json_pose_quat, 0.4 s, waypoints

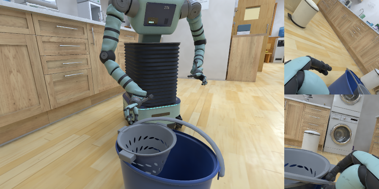R 512 -267 287, 71 -2 -70, 36 -85 39, 2, tips 12 28 104, 13 49 104, 5 37 54. L 350 175 426, 40 -91 -7, -87 -40 28, 81, tips 13 10 103, 18 -89 104, 3 -89 105. Camera 1118 -411 599, -92 29 -28, 30 95 -3
{"right": {"position": [0.512, -0.267, 0.287], "rotation": [0.115, 0.889, 0.250, 0.367], "gripper": 0.002, "thumb": [0.012, 0.028, 0.104], "index": [0.013, 0.049, 0.104], "middle": [0.005, 0.037, 0.054]}, "left": {"position": [0.350, 0.175, 0.426], "rotation": [0.450, 0.663, -0.311, 0.512], "gripper": 0.081, "thumb": [0.013, 0.010, 0.103], "index": [0.018, -0.089, 0.104], "middle": [0.003, -0.089, 0.105]}}

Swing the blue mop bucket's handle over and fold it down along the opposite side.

{"right": {"position": [0.524, -0.284, 0.306], "rotation": [-0.019, 0.888, 0.221, 0.404], "gripper": 0.000, "thumb": [0.013, 0.031, 0.103], "index": [0.013, 0.047, 0.104], "middle": [0.005, 0.037, 0.055]}, "left": {"rotation": [0.450, 0.663, -0.311, 0.511]}}
